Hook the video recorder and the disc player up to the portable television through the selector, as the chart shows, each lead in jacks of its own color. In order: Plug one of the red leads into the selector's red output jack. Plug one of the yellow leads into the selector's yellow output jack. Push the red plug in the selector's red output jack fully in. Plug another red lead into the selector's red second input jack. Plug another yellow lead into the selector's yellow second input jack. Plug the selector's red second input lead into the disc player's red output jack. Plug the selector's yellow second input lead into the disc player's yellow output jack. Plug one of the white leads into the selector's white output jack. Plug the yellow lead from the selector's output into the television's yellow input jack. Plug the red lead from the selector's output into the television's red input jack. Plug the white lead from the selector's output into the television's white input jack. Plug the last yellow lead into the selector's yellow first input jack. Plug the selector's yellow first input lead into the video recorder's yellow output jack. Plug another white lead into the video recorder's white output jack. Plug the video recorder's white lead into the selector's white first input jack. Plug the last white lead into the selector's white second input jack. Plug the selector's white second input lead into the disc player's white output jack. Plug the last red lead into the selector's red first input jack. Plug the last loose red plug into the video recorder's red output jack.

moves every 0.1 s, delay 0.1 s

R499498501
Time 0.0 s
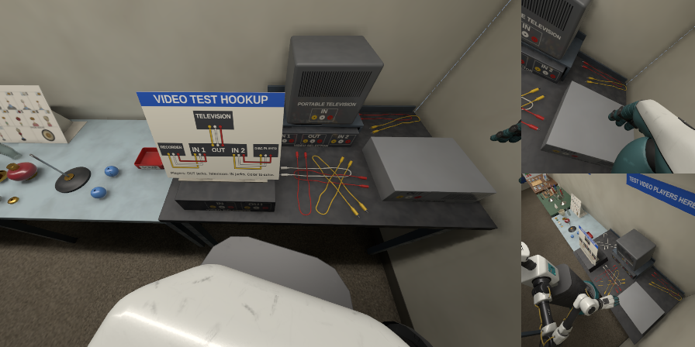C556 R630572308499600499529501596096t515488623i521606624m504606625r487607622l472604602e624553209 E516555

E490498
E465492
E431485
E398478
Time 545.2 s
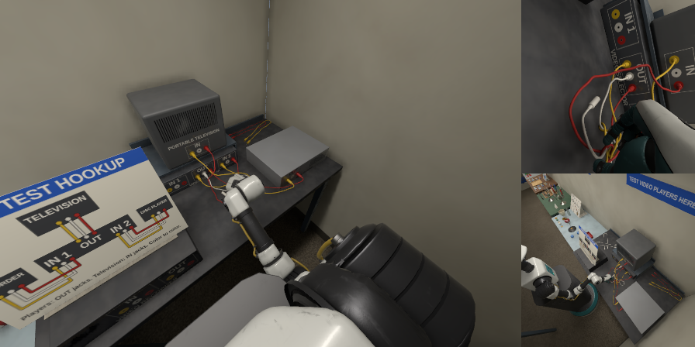C546 R480655368524587543412501547010t515529624i515565625m507543574r490541566l479539559e526635271 E462545

R503513500
R502509500
hold
hold
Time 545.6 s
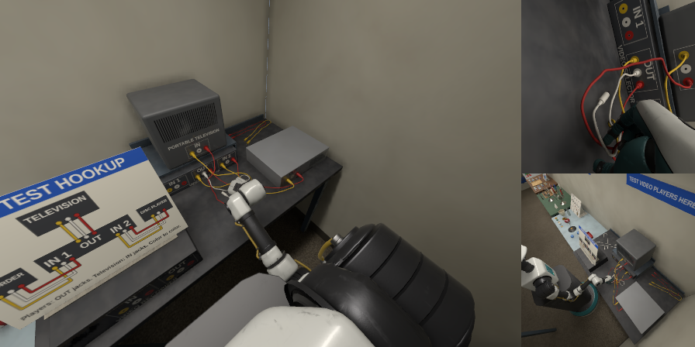C546 R481660369524587543412501547010t515529624i515565625m507543574r490541566l479539559e528635271 E462545

hold
R499499499t500505500i500496500
R499500499
R500500499t500505500i501495500
R500500499t500505500i501495500
Rt500505500i501495500
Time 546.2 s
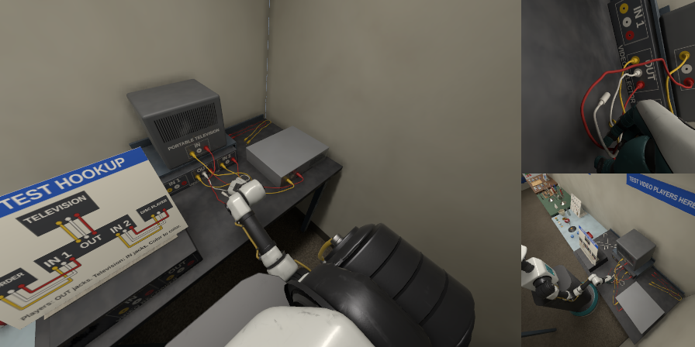C546 R481660369524587543412501547004t515534625i516561626m507543574r490541566l479539559e528635271 E462545

Rt499505500i500495500
Rt499505500i500494500
Rt500505500i501494500
Rt500507500i501493499
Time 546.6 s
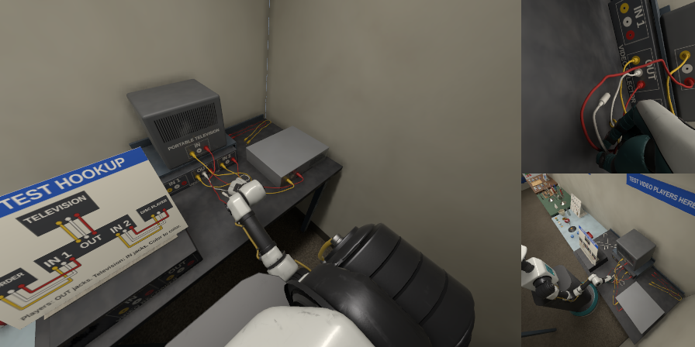C546 R481660369524587543412501547000t515539625i516556626m507543574r490541566l479539559e528636270 E462545

Ri501492498
Ri501495499
Rt502512496i502486496m500500499r500500499l500500499
Rt502519493i503480492m500500497r500500497l500500497
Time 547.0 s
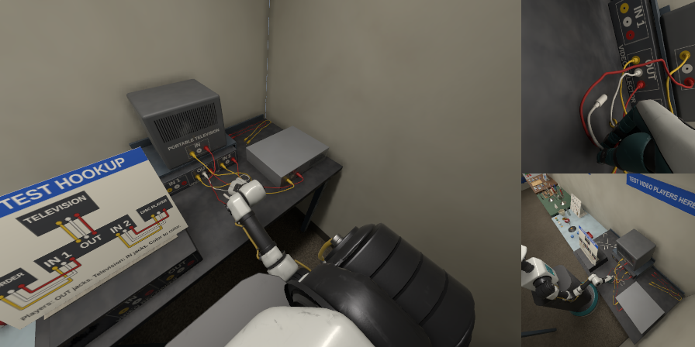C546 R481660368524587543412501547000t514541626i516554626m507544574r490541566l479539559e528636270 E462545

Rt503522491i504477490l501500497
Rm500500497r500500497
Rt501521492m500500497r500500497l501501498
Rm500500497l500500498
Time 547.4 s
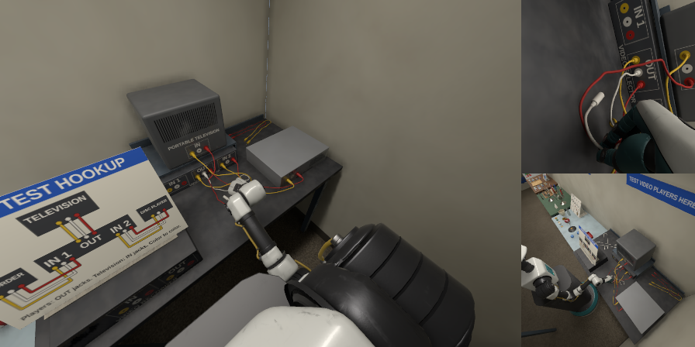C546 R481660368524587543412501547000t515542625i517553626m507544571r490541563l479539556e528636270 E462545

Rm500500497r500500497l500500498
R500496499500499500500m500500497l500500498
R500494498500498500500m500500497r500501497l500501498
R500492497m500500497l500501498
